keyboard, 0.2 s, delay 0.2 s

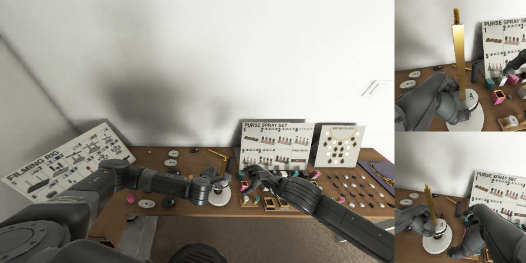R 198 522 276, -45 89 11, 24 0 97, 56, tips 15 -2 125, 15 95 125, 6 43 74, -10 40 66, -21 39 60. L 106 603 321, 52 85 8, 14 0 -99, 32, tips 16 -14 124, 15 -77 125, 6 -45 63, -10 -43 56, -22 -42 51. Base. Head 15 41. Camera 1495, 0 66 75, 100 0 0

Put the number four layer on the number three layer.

L> d1 x1 thumb 0 22 4 index -2 -22 5
